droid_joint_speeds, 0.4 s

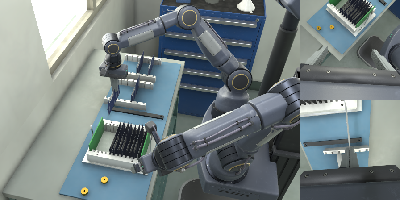R joints -14 46 9 66 -24 76 -62, 567 -75 158, 0 3 -100, 100 -1 0, 0. L joints 24 -15 -11 107 13 76 -93, 310 351 272, 33 -42 -85, -79 -61 0, 110. Torso joints 532. Base. Camera 197 908 1058, 16 -72 -68, -98 -22 0

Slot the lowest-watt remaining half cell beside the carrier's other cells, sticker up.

[-0.38, 0.20, 0.06, -0.11, 0.05, -0.01, 0.41, 1.00, 0.00, 0.00, 0.00, 0.00, 0.00, 0.00, 0.00, 0.00, 0.000, 0.000, 0.000, 0.000]
